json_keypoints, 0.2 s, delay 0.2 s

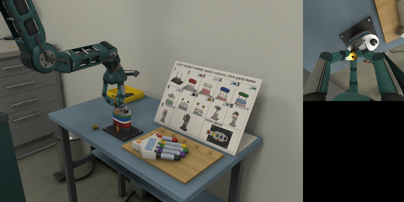R 475 -105 132, 0 1 -100, -99 -12 0, 17, tips 0 -19 151, 14 8 151, -14 8 151. Base. Camera -506 -655 590, 86 34 -38, 37 -93 -1
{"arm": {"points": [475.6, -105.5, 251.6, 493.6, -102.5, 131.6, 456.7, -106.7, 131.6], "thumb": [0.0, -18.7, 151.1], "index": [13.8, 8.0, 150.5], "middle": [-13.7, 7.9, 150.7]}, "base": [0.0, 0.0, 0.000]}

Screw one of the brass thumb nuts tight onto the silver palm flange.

{"arm": {"points": [475.5, -104.4, 249.7, 495.3, -105.0, 129.6, 454.9, -103.8, 129.7], "thumb": [0.0, -21.0, 151.4], "index": [15.1, 8.6, 150.7], "middle": [-14.8, 7.9, 150.8]}}
